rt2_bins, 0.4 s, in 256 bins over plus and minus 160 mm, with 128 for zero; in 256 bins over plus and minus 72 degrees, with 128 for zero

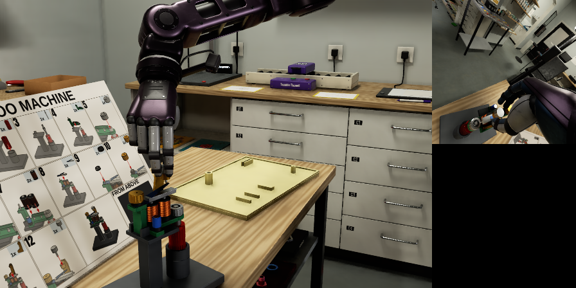R 595 37 195, 0 1 -100, 8 100 1, 24, tips 12 21 104, 20 57 105, 5 58 105, -8 34 55, -18 33 50. Base. Camera 551 677 402, -4 -96 -27, -100 4 0

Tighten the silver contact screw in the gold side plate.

0 128 128 128 128 128 128 209 128 132 128 128 123 128 128 122 128 128 128 128 129 128 128 128 128 128
